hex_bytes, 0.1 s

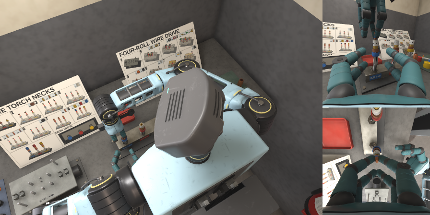R -200 897 398, 0 100 0, 49 0 -87, 3, tips 19 -8 132, 19 11 131, -19 6 130, -19 -5 130. L -173 959 336, -11 -22 97, 99 0 11, 42, tips 19 29 131, 19 -30 132, -19 -29 131, -19 29 131. Base. Camera 1079, -2 86 50, 100 2 0

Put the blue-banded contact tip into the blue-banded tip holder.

8097E87FF7F480C8F0FFF8008008008008008008008008008008008008008008008008008009FE800800800800800800800800800800800800800800800
